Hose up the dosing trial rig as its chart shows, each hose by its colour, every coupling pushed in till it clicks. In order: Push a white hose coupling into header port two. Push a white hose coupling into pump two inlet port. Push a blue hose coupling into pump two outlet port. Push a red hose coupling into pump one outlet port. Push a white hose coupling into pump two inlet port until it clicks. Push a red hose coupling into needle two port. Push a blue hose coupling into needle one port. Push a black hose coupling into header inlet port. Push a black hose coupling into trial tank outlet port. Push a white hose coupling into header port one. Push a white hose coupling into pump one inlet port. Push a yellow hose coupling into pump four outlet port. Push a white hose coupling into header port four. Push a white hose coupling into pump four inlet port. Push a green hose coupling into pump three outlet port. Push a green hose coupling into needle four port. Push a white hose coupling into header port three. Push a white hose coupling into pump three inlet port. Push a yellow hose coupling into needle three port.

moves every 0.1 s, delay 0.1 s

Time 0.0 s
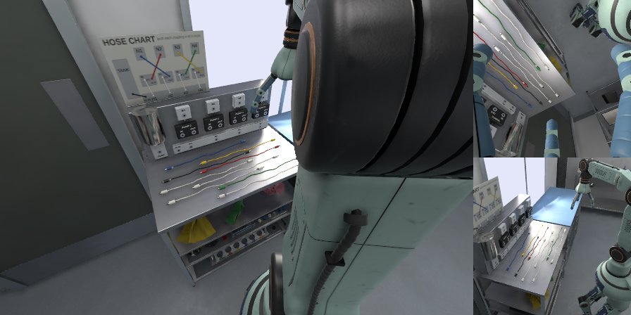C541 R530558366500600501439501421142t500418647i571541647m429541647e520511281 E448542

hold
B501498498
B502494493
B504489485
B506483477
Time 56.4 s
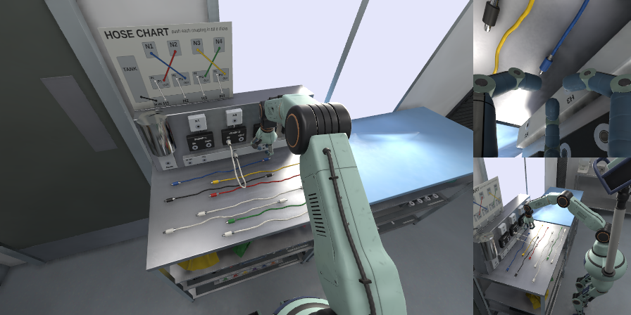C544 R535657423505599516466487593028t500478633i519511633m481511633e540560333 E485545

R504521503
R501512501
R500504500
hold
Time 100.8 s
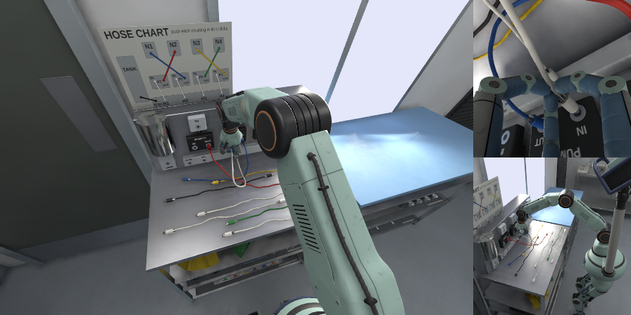C544 R492643408503598521434486574005t500490633i511506634m492503633e522548321 E485545

R501502506
R500502506
R499501505
R499500505i491497495m506499496
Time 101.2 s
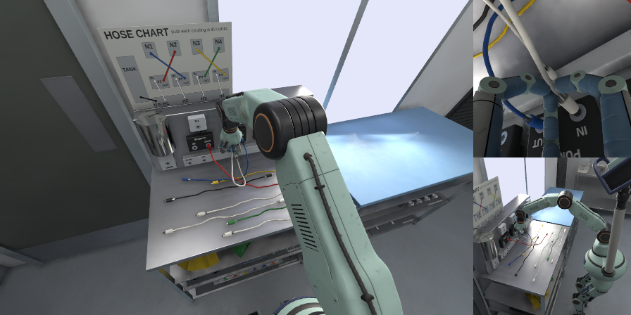C544 R492644410503598521434486574005t500489633i512505634m492502633e521550323 E485545

Rt500505497i491496494m507499495
Ri490496494m508498495
R499500503t500506496i489496493m508498494
Rt500507496i488496493m509498494
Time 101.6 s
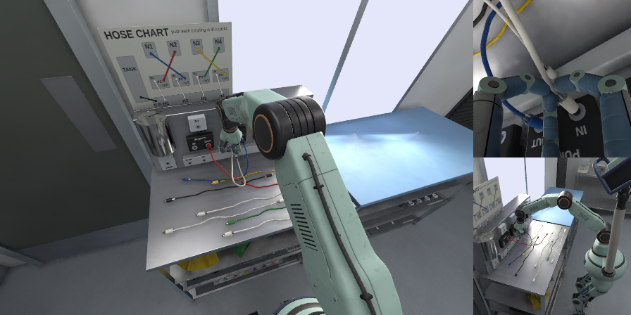C544 R492644411503598521434486574005t500489633i512504633m493501632e521551323 E485545

R499499502501500500500
R499497502505497501500i488496493
R499496502509494502500
R498495502510493503500
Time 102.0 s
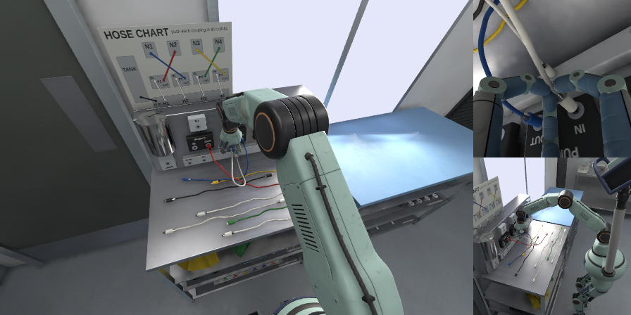C544 R492643411500596528431480570004t500490632i512504633m493501632e522547321 E485545

R498496503511494503500
R498497506512496503500
R497498508513498503500
R496499509511499503500
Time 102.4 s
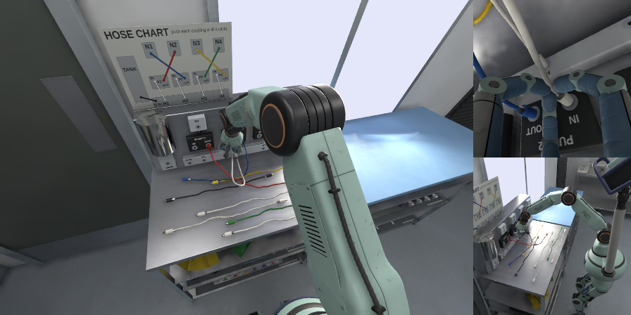C544 R491642413494589545428465560004t500490632i512502633m493499632e524542317 E485545

R495499510509499503500
R495499512
R495499513
R496499510
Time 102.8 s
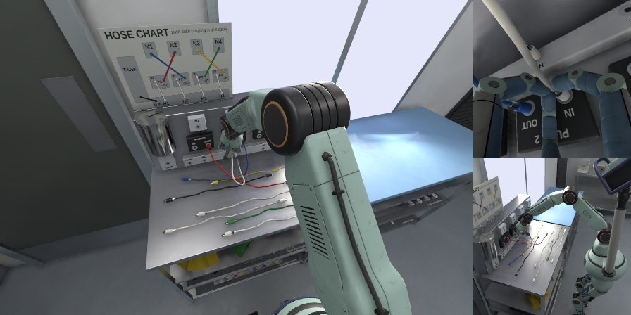C544 R490641415492587549428461558005t500489632i513500632m493499631e523542317 E485545

R496496509
R494498508
R493501507
R495503508
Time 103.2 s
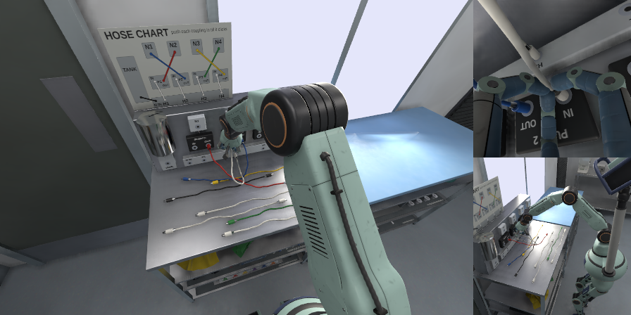C544 R489641415492587549429460558006t500489632i513499632m493498631e523542317 E485545

R498503509
R500502509
R501500510
R498499509
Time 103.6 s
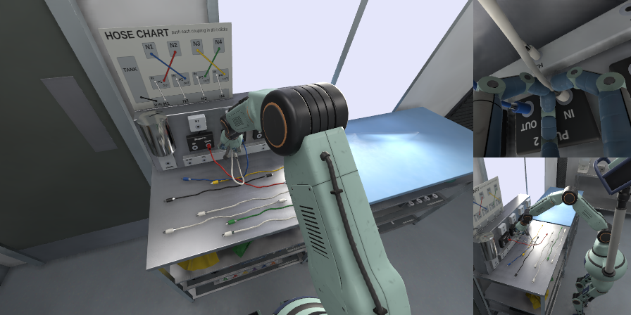C544 R491641416492587549429460558005t500489632i514499632m493498631e524542317 E485545

R495499508
hold
hold
R497499505t500507497i488499495m508501496
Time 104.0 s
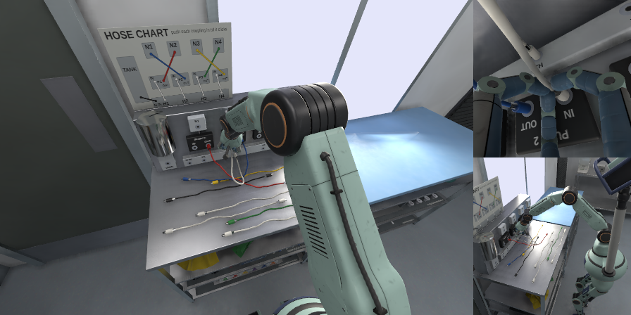C544 R490641416492587549429460558005t500489632i513499632m493498631e523542317 E485545

R498499501500500500500t500503498i492501496m503504498
R500498498495500498500t500495500i500506499m494507500
R502497495489500497500t500490501i505511500m488510501
R504496492484501496500t500489501i505512501m488510501
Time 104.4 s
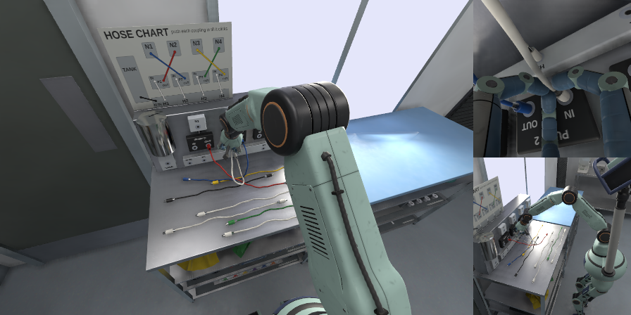C544 R491641413494590543428466561013t500484632i515504632m488504631e524542316 E485545

R505496490482501495500i505508501m492508501
R503498493488501497500t500498500i502503501m497504501
Ri501500500
hold
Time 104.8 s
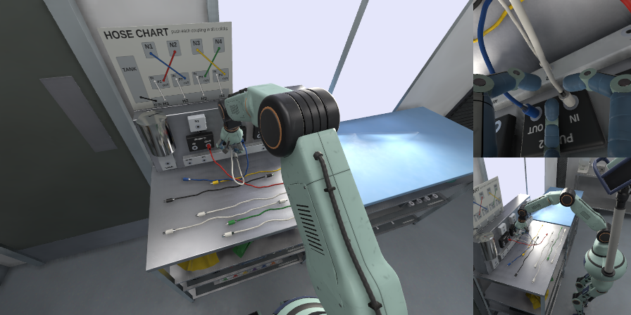C544 R492640410499596527428480566029t500478633i519511633m480511633e523545319 E485545

hold
R505488493498503499500
R512477485497508498500
R526473479495511498500
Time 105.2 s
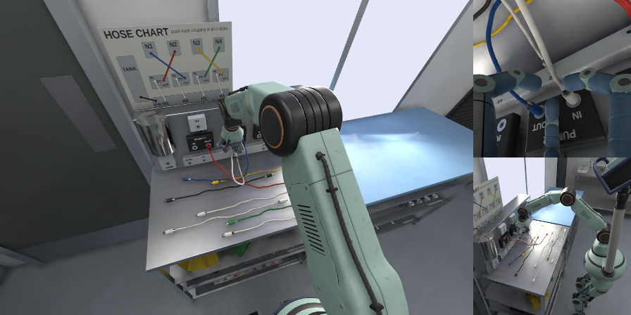C544 R496634405502597524433483572029t500478633i519511633m480511633e524542316 E485545

R539476477493513498500
R551483479492515498500
R559491481493515498500
R561497483494514499500
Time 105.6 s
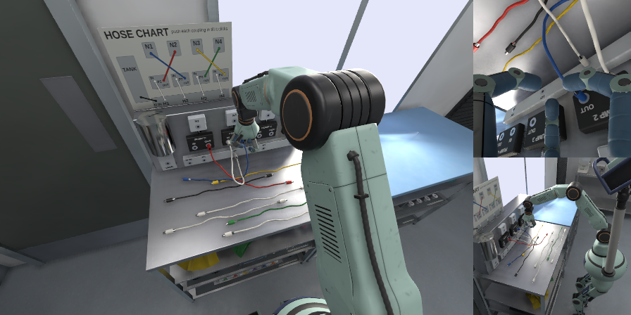C544 R519628397508599514449492586029t500478633i519511633m480511633e533534311 E485545

R562500483494514499500
R563505483495514499500
R560511484496513499500
R554521485497512499500
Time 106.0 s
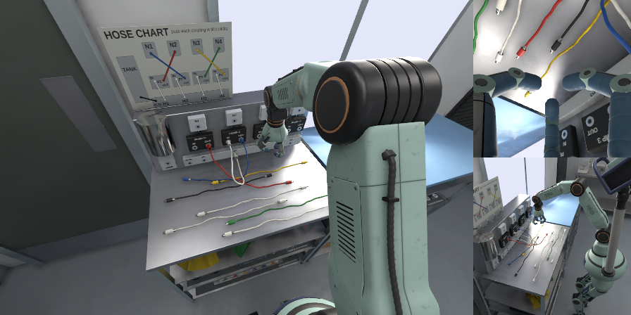C544 R545631389510599506467498595029t500478633i519511633m480511633e542530308 E485545

R545531487497510500500
R530536492498507500500
R518537495499504499500
R509533497500502499500
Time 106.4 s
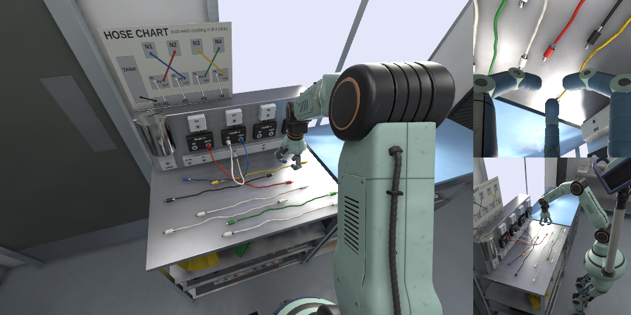C544 R557647386511599502476501597029t500478633i519511633m480511633e548534313 E485545

R503526499
R501514500
R500505500
hold
